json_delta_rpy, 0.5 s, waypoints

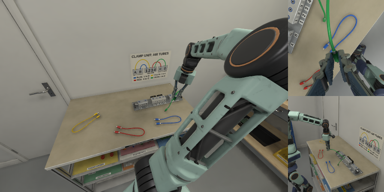R 257 -411 1134, 12 4 -99, -92 -38 -13, 13. Base. Head -40 39. Camera -14 80 1553, 60 -50 -63, -64 -77 0

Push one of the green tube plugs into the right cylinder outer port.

{"arm": {"position": {"x": -23.1, "y": -59.9, "z": 17.5}, "rotation": {"roll": -16.9, "pitch": -5.9, "yaw": 19.2}, "grip": 0.00}, "base": {"forward": -0.1, "left": 0.2, "turn_left": 0.0}}
